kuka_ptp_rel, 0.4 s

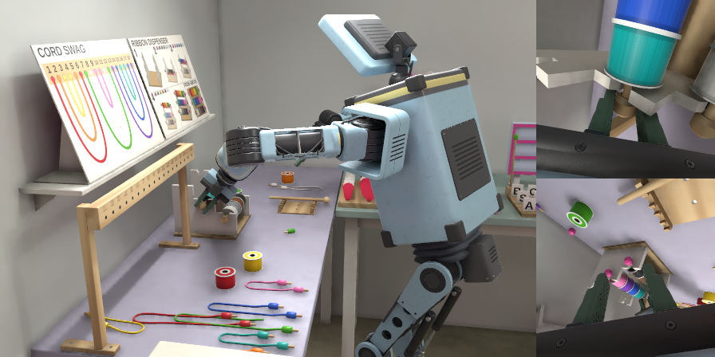R joints 91 40 -75 108 -109 49 146, 535 -41 184, 37 65 -67, -87 -1 -49, 42. L joints 115 61 -116 109 -138 68 5, 558 405 112, 55 33 -76, -66 -38 -65, 25. Torso joints 458. Base. Camera -675 1456 685, 64 -71 -29, -75 -66 -2

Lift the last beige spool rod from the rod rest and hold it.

R: PTP_REL {A1 0.33, A2 0.94, A3 -0.08, A4 -0.01, A5 2.41, A6 0.23, A7 -3.86}
L: PTP_REL {A1 0.70, A2 0.53, A3 0.36, A4 1.67, A5 0.39, A6 1.39, A7 0.03}
L: GRIP(37.9)
